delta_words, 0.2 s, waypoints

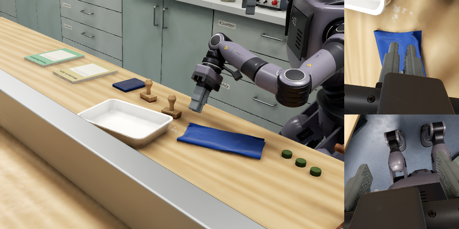R 265 287 1490, 0 100 0, 3 0 100, 94. L 93 543 1230, -35 82 -45, 56 57 60, 12. Camera 610, 2 42 91, 100 -4 0

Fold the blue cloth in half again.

R right 0 L left 7 up 10 near 9 tipaway 3 cw 14 tipright 7 open 3
